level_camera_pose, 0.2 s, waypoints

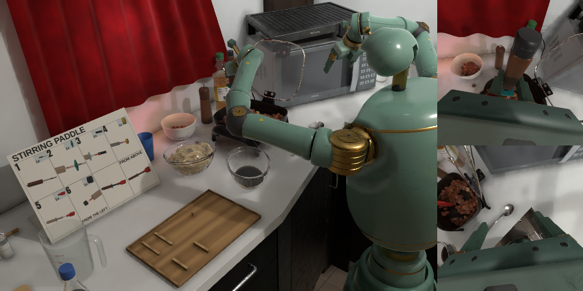R 405 607 1544, -21 87 45, 91 1 41, 98. L 1 609 1561, -32 54 78, 93 0 38, 26. Base. Camera 1801, -4 51 86, 100 8 0
R601652636479587545591501541098 L500652640468554578593500538026 B500500500

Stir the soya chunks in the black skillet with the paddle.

L500652640468554578593500538000
